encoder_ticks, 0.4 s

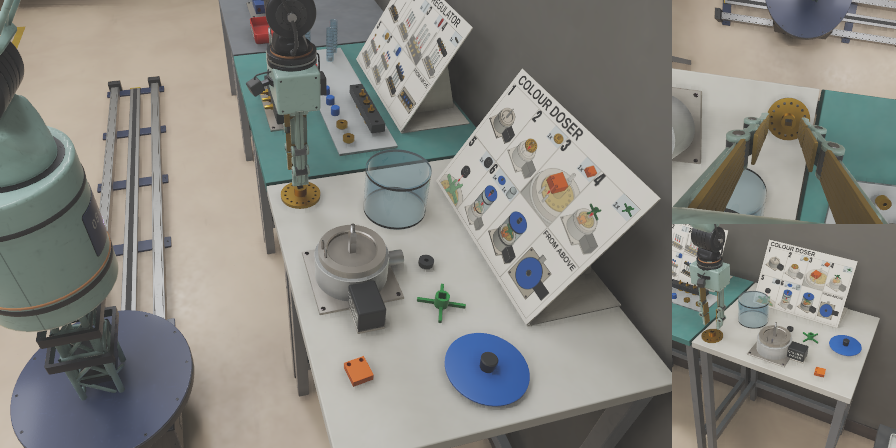R joints 6 31 133 0 16 -6, 576 -56 89, 0 0 -100, 0 100 0, 48. Torso joints 165. Base. Camera 426 -978 786, 18 71 -68, 97 -24 1
2114,2402,3557,2044,2234,1985,48,165,0,0,2048

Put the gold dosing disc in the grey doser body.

2108,2423,3555,2045,2215,2001,48,165,0,0,2048
